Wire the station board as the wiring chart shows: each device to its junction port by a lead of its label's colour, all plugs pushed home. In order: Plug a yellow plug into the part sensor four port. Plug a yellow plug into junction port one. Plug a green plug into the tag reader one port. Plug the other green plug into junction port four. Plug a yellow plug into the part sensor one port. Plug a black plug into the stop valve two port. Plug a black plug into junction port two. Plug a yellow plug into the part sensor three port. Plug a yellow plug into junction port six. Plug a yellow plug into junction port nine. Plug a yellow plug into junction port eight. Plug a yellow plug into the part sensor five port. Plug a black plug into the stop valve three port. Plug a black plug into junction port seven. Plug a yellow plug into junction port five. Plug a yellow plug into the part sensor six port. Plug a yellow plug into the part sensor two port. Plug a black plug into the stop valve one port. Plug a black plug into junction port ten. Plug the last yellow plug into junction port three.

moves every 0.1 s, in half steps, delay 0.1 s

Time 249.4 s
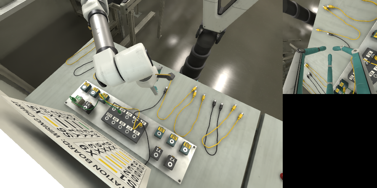C563 R509633333522590538442543431026t500478700i516509699m485509700e460562389

R596552564530478477500
R592562562530478477500
R586570561530480477500
R580580560530480477500
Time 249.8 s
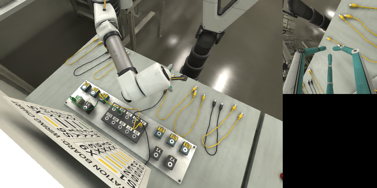C563 R525641345527578556458562434026t500478700i516509699m485509700e463571383

R572584560528480477500e535578473
R557582552522484480500e532568481
R540572540516488485500
R525556531509494491500
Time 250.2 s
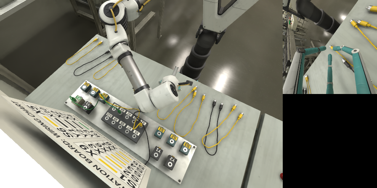C563 R537655355529564571474576441026t500478700i516509699m485509700e469584377

R516540522
R509524515
R505514509
hold
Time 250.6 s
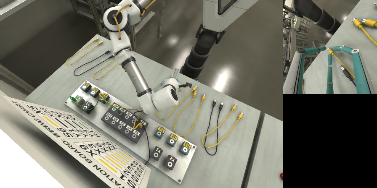C563 R539661359530561573477579443026t500478700i516509699m485509700e471590377

hold
hold
hold
R498504516500500502500
R495510528500498502500
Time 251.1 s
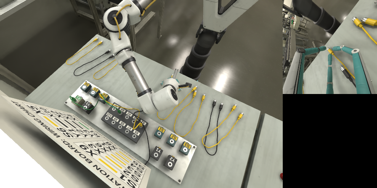C563 R539662359530562573477579443026t500478700i516509699m485509700e471591378

R493518533
R496520524
R499518512
R502514504
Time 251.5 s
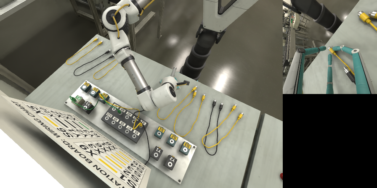C563 R538666364529562573477579443026t500478700i516509699m485509700e470592381

R502510500
R502506498
R502504498
hold
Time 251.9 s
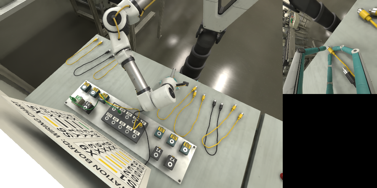C563 R537667363529562573477579443025t500478700i516508699m485508699e470593380

Ri499502500
Ri499504501m500503501
Ri499505501m500505501
Ri499506502m500506501
R502498502i499506501m500507501
R504498500i500506501
R504498500i501507501
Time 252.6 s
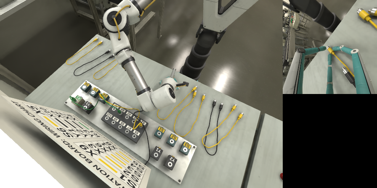C563 R538667363529562573477579443025t500478700i515509700m485509700e470593380

R504498500i502506500
hold
Ri503504499m500504500
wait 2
Ri498497501m503497501
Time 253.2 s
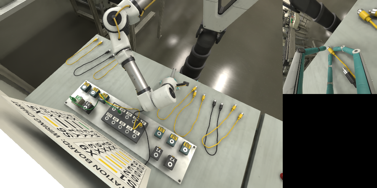C563 R538667363529562573477579443027t500478700i516511698m485510699e470593380

Ri498496501m503496500
hold
Rm501498500
hold
hold
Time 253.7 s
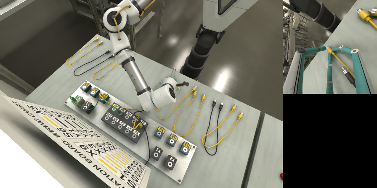C563 R538667363529562573477579443022t500478700i514507699m488506700e470593380

hold
hold
hold
Ri496498500m507497498
Ri495498500
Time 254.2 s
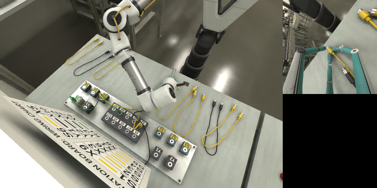C563 R538667363529562573477579443021t500478700i514507699m488506700e470593380

Ri495498500m507497498
Ri493498499m508498498
Rm509499497
Rm510500497
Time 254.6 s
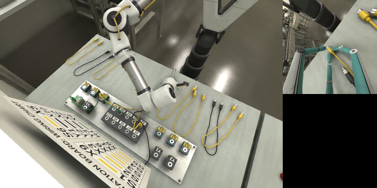C563 R538667363529562573477579443018t500478700i513506701m491504699e470593380

Rm511501497
hold
hold
hold
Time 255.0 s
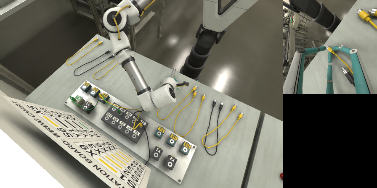C563 R538667363529562573477579443018t500478700i514507701m493504699e470593380

R500486496498500502500
R499472490494500503500
R496452478481502508500
R493442467471502513500
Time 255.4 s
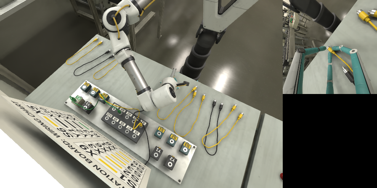C563 R537665363528563572477578442018t500478700i515507701m493505699e470592380

R490436459464502516500
R489440453462500518500e477430506
R489446449462500518500
R490450445460500518500
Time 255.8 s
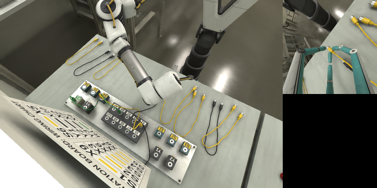C563 R535657355523577559470563429018t500478700i515507701m493505699e466582382

R488454442460502518500
R486456440460502518500
R486462438460502518500
R488464438460500518500
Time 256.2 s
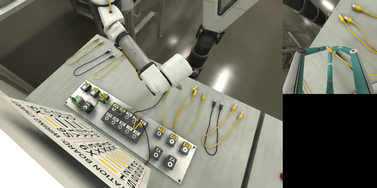C563 R532650344514591539464542417018t500478700i515507701m493505699e464572382

R488466436460500518500
R488470436460502518500
R486474436460502518500
R486478436460502518500e495466508
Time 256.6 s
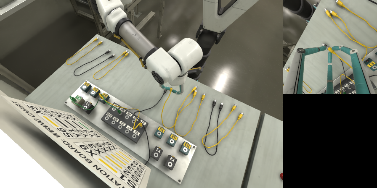C563 R529645332505598517460517410018t500478700i515506701m493505699e464565382

R484480438460500518500e497466506
R484484436460500518500
R484488436460500518500
R485490434460502518500
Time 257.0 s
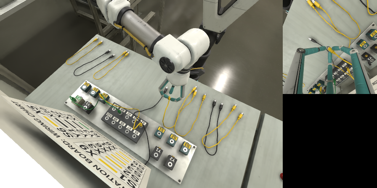C563 R525642319494600494459492409018t500478700i515506701m493505699e464559382

R485494432458502518500
R485498432458502518500
R485506434460500518500
R485510434460500518500
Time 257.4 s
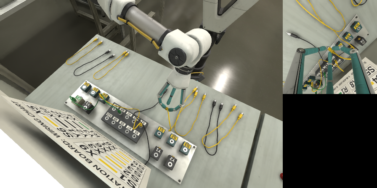C563 R521641306484594471461467414018t500478700i515506701m493505699e464558381

R484518436460500518500
R486524438460500518500
R484530442473500513500
R485532446
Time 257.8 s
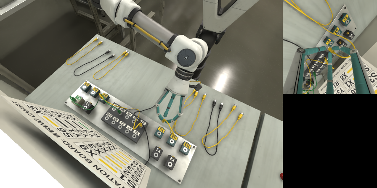C563 R518643293475583450465444425018t500478700i515506701m493505699e466560379

R486530458
R491526473
R495518487498500500500
R499510494
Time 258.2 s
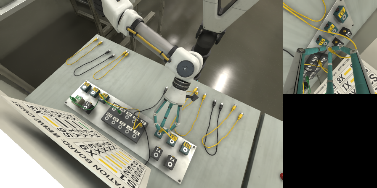C563 R515648285472579445467439428018t500478700i515506701m493505699e468563376

hold
hold
hold
R504498502500502500500
R502502502499510494500
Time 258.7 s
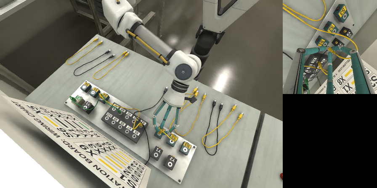C563 R514650284473579445467438429018t500478700i515506701m493505699e468564376

R502504502497520486500
R502506500496526479500
R502506500496526479500
R502508500497520486500
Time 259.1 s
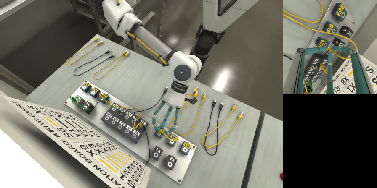C563 R514651284473580446457440433018t500478700i515506701m493505699e468566376

R502506500
R504506502
R504506502
hold
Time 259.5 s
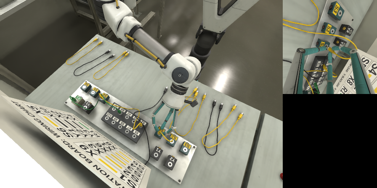C563 R514652284473581448447442438018t500478700i515506701m493505699e468568376

R502502500
R502502500
hold
R504502502
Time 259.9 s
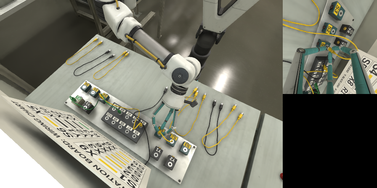C563 R514653284473581448447442438018t500478700i515506701m493505699e468569376

R504502502
R504504502
hold
R502504500
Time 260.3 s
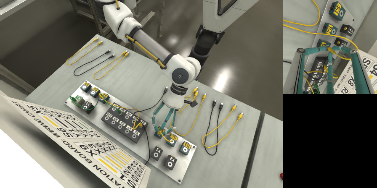C563 R514654285473581448447442438019t500478700i515507701m494506699e468569376

R502498500
hold
hold
hold
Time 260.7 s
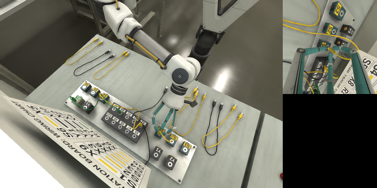C563 R514654285473581448447442438019t500478700i516507701m494506699e468569376

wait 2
Ri493498498m506499498
Ri498499499m502500499
Ri501500500m499500500
R502496498506498499500
R500492496513496495500t500501500
R499484492523492490500t500503500i499500500
R497482492531490487500t500504500m501501500
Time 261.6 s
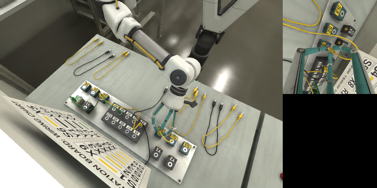C563 R514654284475584451447446435020t500479700i517507701m492506699e468569376

R497480490538488486500
R499480488540486484500
R499480486540486484500
R497482486540486484500
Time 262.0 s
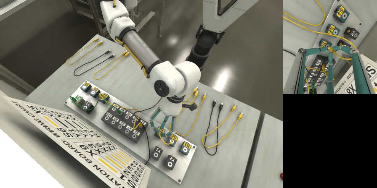C563 R514651284485594469449466421018t500482700i517507701m493507699e469566374

R497486486540486484500i500501500m498500500
R497488486538488486500i501502499m493502500
R499492488531490487500i500502498
R501496492523492490500i499501499m495501501
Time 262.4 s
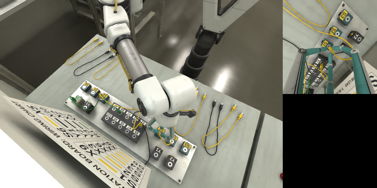C563 R514650283496599491453490412021t500482699i517508701m489508699e474567368

R502498496515494493500i499500499
R502498500m499500500
R502496500i499500500
hold
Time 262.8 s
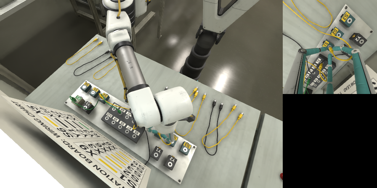C563 R514650282500600499456500410022t500482699i515509699m486509699e479568364

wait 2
R500498496
R499498494
R499500490
R499500490
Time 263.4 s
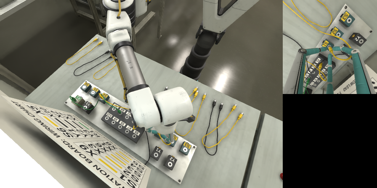C563 R514649282500600499456499410022t500482699i515509700m486509699e479568364

hold
R500498496
hold
hold
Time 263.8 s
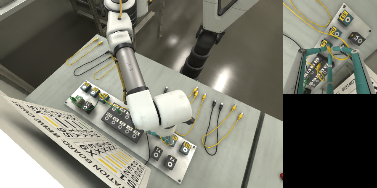C563 R513650280500600499456500410022t500482699i515509700m486509699e480569363

hold
Rt500503500i497498500m502499500
Rt500505500i495497500m504498500
Rt500505500i495497500m504498500
Rt500505500i495497500m504498500
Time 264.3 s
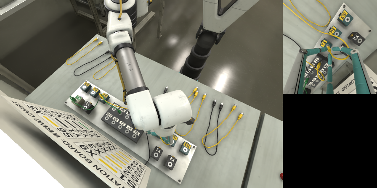C563 R513650280500600499456499410017t500485700i512507700m487508699e480569363

Rt500505500i495497500m504497500
Rt500505500i495497500
Rt500501500i495497499m504497500
Rt500505498i492495496m507496497
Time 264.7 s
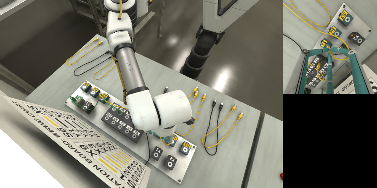C563 R513650280500600499456499410006t500491700i507504700m491505700e480569363

Rt500512495i485491492m515492493
Rt500517493i479488490m520489490
R504498502t500517493i479488489m520488490
R505498507i479488490
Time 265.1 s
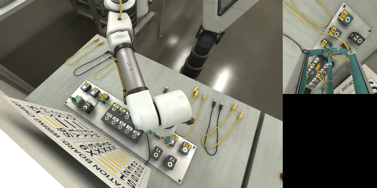C563 R513650280500600499456499410003t500492699i506503699m493505699e480569363

R505498511
R505498513
R507500513
R507502509502500500500
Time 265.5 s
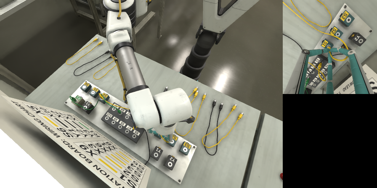C563 R513650281500600499456499410002t500493699i506503699m493505699e479569364

R505502507
R504506504
R502508502
R502510502
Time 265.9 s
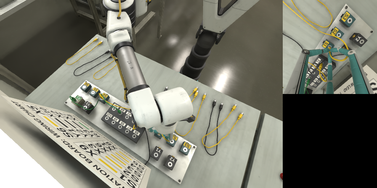C563 R514650282500600500456500410002t500493699i505504699m493505699e479569364

R502510502
R504512502
R502512502
R502514502
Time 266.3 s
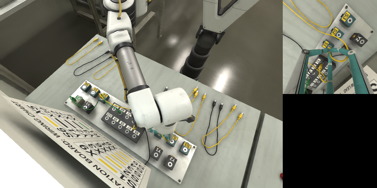C563 R514651282500600499456500410002t500493699i505504699m493505699e479569364

R502514502
R504516504
R504516504
hold
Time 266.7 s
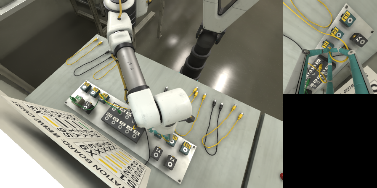C563 R514651282500600499456500410002t500493698i505504699m493505699e479569364

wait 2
R502506502
R502502504
R504500504
R504498504
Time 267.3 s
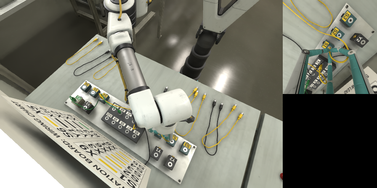C563 R514652282500600500456500410002t500493698i505504699m493505699e479570364

R504496502
hold
hold
R504496502t500497499i504502499m496502499
hold
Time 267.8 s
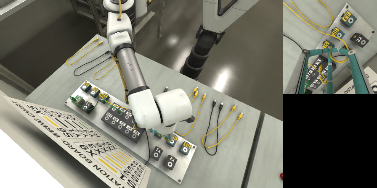C563 R514652282500600500456500410003t500493699i505504699m492505699e479570364

Rt500497499m496502499
Rt500496499i505503500m495503500
Rt500493501i507504501m495503501
Rt500491502
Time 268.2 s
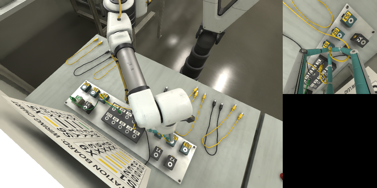C563 R514651283500600500456500410015t500488697i511507698m487508698e479569364

Rt500492502m499500501
Ri501500501m500500501
hold
hold
R502480502
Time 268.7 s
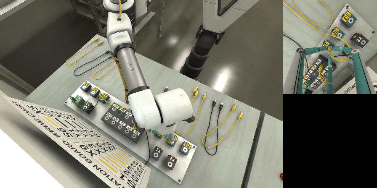C563 R514651283500600500456500410026t500478699i515509700m484509699e479569364

R502460504
R503428510502500498500
R504406522508500497500
R506400541519500490500
